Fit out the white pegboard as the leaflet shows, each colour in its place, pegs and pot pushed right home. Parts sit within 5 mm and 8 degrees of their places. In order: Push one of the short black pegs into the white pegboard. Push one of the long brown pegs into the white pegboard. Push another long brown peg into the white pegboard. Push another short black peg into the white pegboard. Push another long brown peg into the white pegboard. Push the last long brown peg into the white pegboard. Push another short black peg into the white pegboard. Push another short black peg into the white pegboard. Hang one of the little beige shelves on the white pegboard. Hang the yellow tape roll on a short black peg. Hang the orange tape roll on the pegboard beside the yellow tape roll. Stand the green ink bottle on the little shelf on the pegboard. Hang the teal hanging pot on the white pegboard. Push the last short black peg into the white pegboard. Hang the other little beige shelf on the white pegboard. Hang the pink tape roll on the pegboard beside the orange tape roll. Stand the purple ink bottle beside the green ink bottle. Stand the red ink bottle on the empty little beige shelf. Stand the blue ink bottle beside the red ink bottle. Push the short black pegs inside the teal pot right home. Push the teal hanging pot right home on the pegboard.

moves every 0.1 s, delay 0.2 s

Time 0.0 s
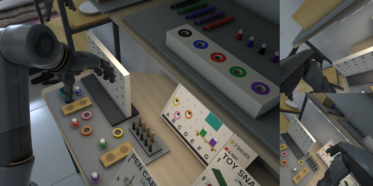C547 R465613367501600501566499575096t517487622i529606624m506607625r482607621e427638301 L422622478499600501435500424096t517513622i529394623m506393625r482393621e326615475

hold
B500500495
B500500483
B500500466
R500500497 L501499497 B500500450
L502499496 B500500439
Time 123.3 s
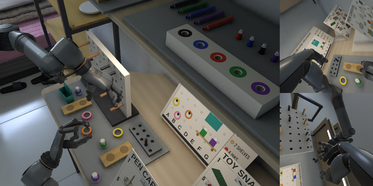C547 R452681372596500529482423561027t517525623i526569625m506568625r487540567e403646270 L467673401500600502403500526088t517507624i528404626m506400625r487460566e371642459

R497506476500502500500 L507539483500519499500
R499504487 L506537483499519499500
R500501496500501499500 L505536484499518500500
R500500500 L506534486500519500500
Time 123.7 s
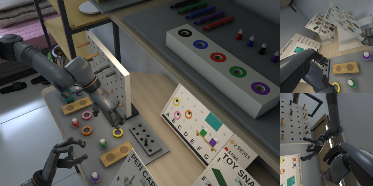C547 R450684360597501524485422561027t517525623i526569625m506568625r487540567e400642266 L470688394501600502413500550088t517507624i528404626m506400625r487460566e373648454

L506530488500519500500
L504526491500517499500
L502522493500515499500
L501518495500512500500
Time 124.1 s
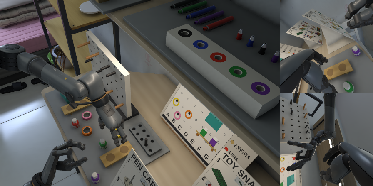C547 R450684359597500523485422561027t517525623i526569625m506568625r487540567e399643266 L472705387500600500433500575088t517507624i528404626m506400625r487460566e377653441

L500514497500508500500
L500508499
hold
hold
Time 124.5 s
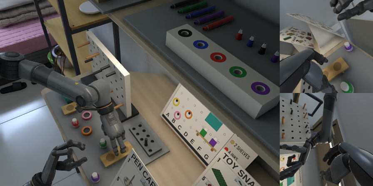C547 R450684359597500523485422561027t517525623i526569625m506568625r487540567e399643266 L473712385501600500446500584088t517507624i528404626m506400625r487460566e378653434

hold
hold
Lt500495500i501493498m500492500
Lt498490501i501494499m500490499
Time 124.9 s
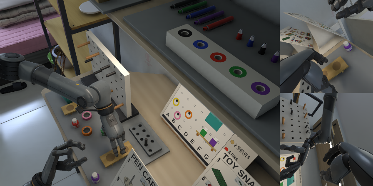C547 R450684359597500523485422561027t517525623i526569625m506568625r487540567e399643266 L473712385501600500446500584088t517507624i528404626m506400625r487460566e378653434

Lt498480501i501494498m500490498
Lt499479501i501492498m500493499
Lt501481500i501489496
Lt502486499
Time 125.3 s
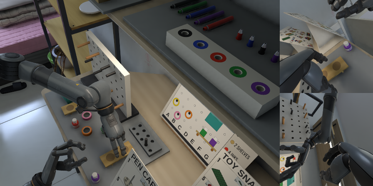C547 R450684359597500523485422561027t517525623i526569625m506568625r487540567e399643266 L473712385501600500446500584085t516497625i529399625m506391624r487460566e378653434

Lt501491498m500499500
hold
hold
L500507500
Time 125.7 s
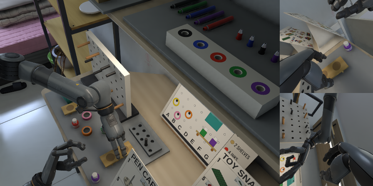C547 R450684359597500523485422561027t517525623i526569625m506568625r487540567e399643266 L473712385501600500446500584071t517475624i530388621m506386624r487460566e378653434

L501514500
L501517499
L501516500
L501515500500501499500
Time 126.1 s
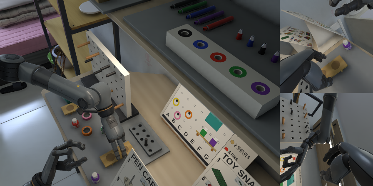C547 R450684359597500523485423561027t517525623i526569625m506568625r487540567e399643266 L473716385501600500446500584070t517474623i530388621m506386624r487460566e378655431

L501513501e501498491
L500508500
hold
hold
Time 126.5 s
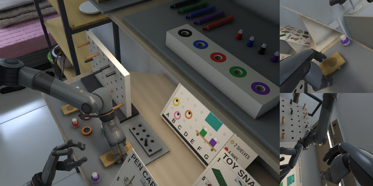C547 R450684359597500523485422561027t517525623i526569625m506568625r487540567e399643266 L473723385502600500446501584070t517474623i530388621m506386624r487460566e378655427

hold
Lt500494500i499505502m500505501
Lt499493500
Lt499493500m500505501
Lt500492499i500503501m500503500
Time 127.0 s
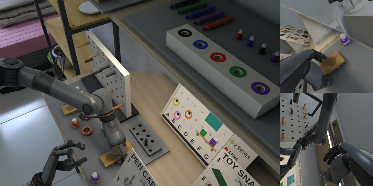C547 R450684359597500523485422561027t517525623i526569625m506568625r487540567e399643266 L473723385502600500446501584066t517472623i529390622m506389624r487460566e378655427

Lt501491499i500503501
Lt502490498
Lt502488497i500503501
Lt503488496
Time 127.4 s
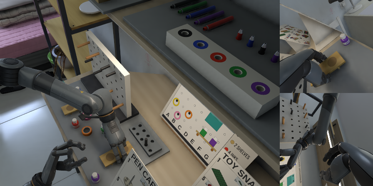C547 R450684359597500523485422561027t517525623i526569625m506568625r487540567e399643266 L473723385502600500446501584052t517462623i529393623m506393624r487460566e378655427

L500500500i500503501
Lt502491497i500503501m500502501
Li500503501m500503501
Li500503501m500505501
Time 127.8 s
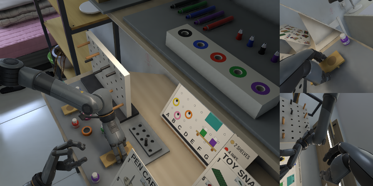C547 R450684359597500523485422561027t517525623i526569625m506568625r487540567e399643266 L474723385502600500446501584051t518458622i529391622m506391624r487460566e378655427

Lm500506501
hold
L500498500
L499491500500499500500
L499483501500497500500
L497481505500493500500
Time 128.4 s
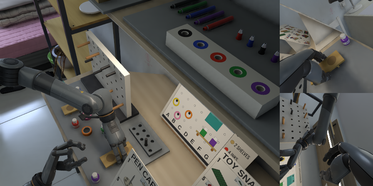C547 R450684359597500523485422561027t517525623i526569625m506568625r487540567e399643266 L474722385502600500446501584050t518458622i529391622m506392624r487460566e378655429

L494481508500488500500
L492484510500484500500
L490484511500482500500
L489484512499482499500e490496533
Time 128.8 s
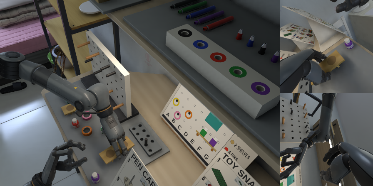C547 R450684359597500523485422561027t517525623i526569625m506568625r487540567e399643266 L472715387502600501438500578050t518458622i529391622m506392624r487460566e376655440

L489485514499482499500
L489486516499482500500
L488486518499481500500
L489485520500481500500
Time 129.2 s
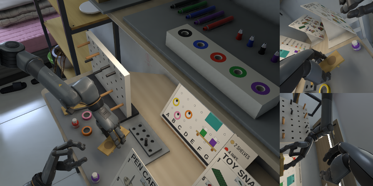C547 R450684359597500523485422561027t517525623i526569625m506568625r487540567e399643266 L467707393503600501417502555050t518458622i529391622m506392624r487460566e370653457

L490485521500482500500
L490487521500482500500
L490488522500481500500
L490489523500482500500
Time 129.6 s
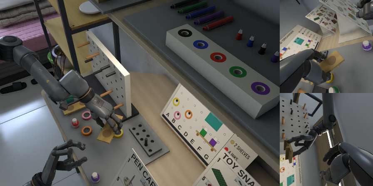C547 R450684359597500523485423561027t517525623i526569625m506568625r487540567e399643266 L463701402503600501405503530050t518458622i529391622m506392624r487460566e365654465

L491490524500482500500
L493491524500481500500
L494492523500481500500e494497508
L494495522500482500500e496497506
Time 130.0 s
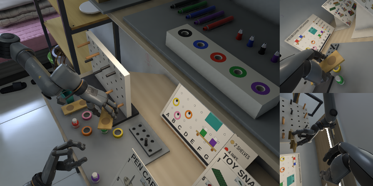C547 R450684359597500523485423561027t517525623i526569625m506568625r487540567e399643266 L459696413503600502400503502050t518458622i529391622m506392624r487460566e361654470

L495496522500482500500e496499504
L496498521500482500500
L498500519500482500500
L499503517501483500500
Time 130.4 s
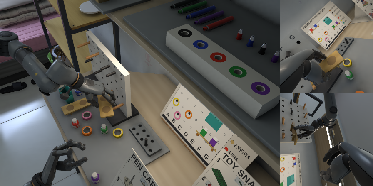C547 R450684359597500523485422561027t517525623i526569625m506568625r487540567e400642266 L456694423503600502404504474050t518458622i529391622m506392624r487460566e359654472

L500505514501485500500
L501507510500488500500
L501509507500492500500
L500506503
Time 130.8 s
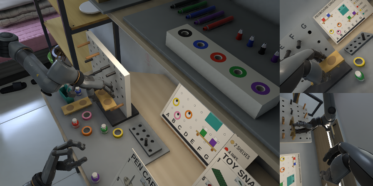C547 R450684359597500523485422561027t517525623i526569625m506568625r487540567e400643266 L456695430503600503413504451050t518458622i529391622m506392624r487460566e359656471

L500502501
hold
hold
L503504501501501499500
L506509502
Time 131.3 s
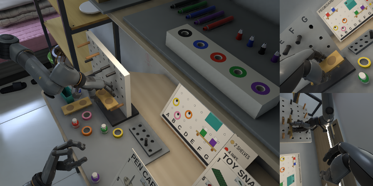C547 R450684359597500523485422561027t517525623i526569625m506568625r487540567e399643266 L456698431503600503415504447050t518458622i529391622m506392624r487460566e359656470

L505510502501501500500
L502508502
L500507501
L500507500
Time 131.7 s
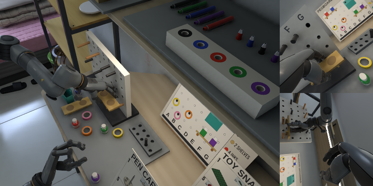C547 R450684359597500523485422561027t517525623i526569625m506568625r487540567e399643266 L458701432503600505415505448050t518458622i529391622m506392624r487460566e360658469

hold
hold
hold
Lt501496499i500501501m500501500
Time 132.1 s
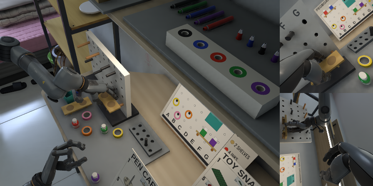C547 R450684359597500523485422561027t517525623i526569625m506568625r487540567e399643266 L458703432503600505415505448050t518458622i529391622m506392624r487460566e360659469

Lt501500500i500501500m500501500
L500499501t500501500i500499500m500501500
L501498501t500502500i500499499m500501500
L500491500t500502500
L498486498t500502500i500497499e501492503
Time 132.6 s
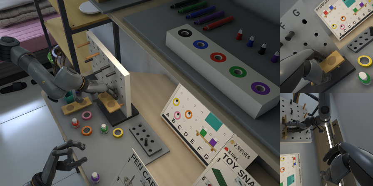C547 R450684359597500523485422561027t517525623i526569625m506568625r487540567e400643266 L459703432503600505415505448053t518460623i530389622m506392624r487460566e360658469

L491489494t499516501i500499500e499494505
L482494489t499529501i500503501
L471498483t499538501i499505502
L464500480t499537499i500504502
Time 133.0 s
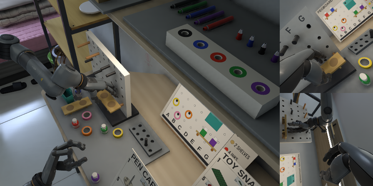C547 R450684359597500523485422561027t517525623i526569625m506568625r487540567e399643266 L456699430503600505415505448062t518469623i530388621m506392624r487460566e359657471

L467502482t500526498i500502501
L476505485i500502501e494504503
L486515491
L495523497t500502499m500501500
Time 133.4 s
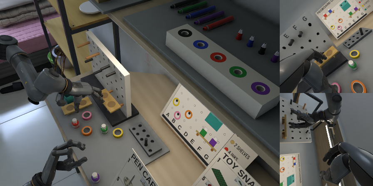C547 R450684359597500523485423561027t517525623i526569625m506568625r487540567e399643266 L442699423504600505415506448096t517510623i529393623m506392624r487460566e355660473

L503519502
L508511506
L511504507
L512500507
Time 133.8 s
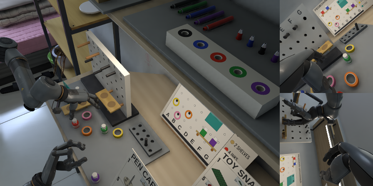C547 R450684359597500523485422561027t517525623i526569625m506568625r487540567e399643266 L441707422503600505415505448096t517512622i529393623m506393624r487460566e354663472

L511498507
L509499506
L505500504
hold
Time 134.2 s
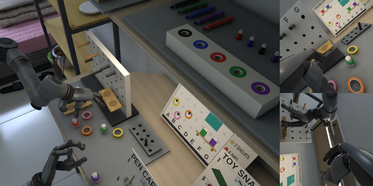C547 R450684359597500523485422561027t517525623i526569625m506568625r487540567e399643266 L446707425503600505415505448096t517513622i529393623m506393624r487460566e355662472

hold
L500500500
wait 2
L497496498
L494492496
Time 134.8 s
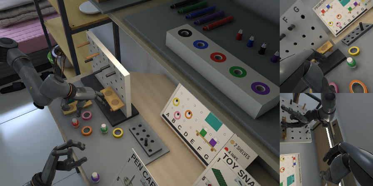C547 R450684359597500523485422561027t517525623i526569625m506568625r487540567e399643266 L447707426503600505415505448096t517513622i529393623m506393624r487460566e355662472

L493492496
L495493496e501495502
L497496498
L499498499
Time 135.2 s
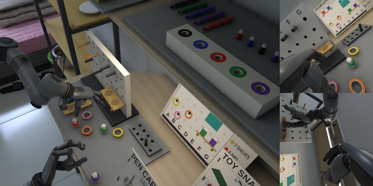C547 R450684359597500523485422561027t517525623i526569625m506568625r487540567e399643266 L445704424503600505415505448096t517513622i529393623m506393624r487460566e355661472

hold
hold
hold
hold
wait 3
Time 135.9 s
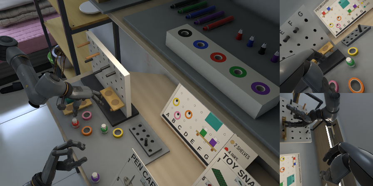C547 R450684359597500523485422561027t517525623i526569625m506568625r487540567e399643266 L444703424503600505415505448096t517513622i529393623m506393624r487460566e355660472

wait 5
Lt500490502i500503501m500504500
Lt500488502i499505501m500506500
hold
Lt500493500i499507500m500506500
Lt500495500i499506500m500506500
Lt500494500i499506500m500506500
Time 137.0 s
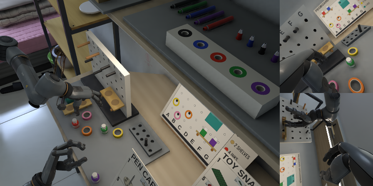C547 R450684359597500523485422561027t517525623i526569625m506568625r487540567e399643266 L444703424503600505415505448085t517501624i528400624m506400624r487460566e355660472

Lt500493500i499506500m500506500
Lt500493500i499506500m500506500
Lt500494500i499506500m500505500
Lt499495500i499506500m500505500
